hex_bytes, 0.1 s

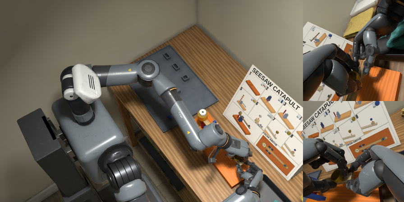R 219 1449 621, -47 37 80, 88 22 41, 6, tips 17 30 123, 25 59 125, 6 45 63, -14 43 56. L 201 1425 642, 4 99 10, -99 2 15, 20, tips 16 -26 123, 25 -60 125, 6 -65 123, -14 -43 56. Camera 1562, -9 83 55, 99 11 0

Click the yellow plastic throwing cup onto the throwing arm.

800800800800800800FFF8008008008008008008008008008008008007FD8017F7800800800F06800800800800800800800800800800800800
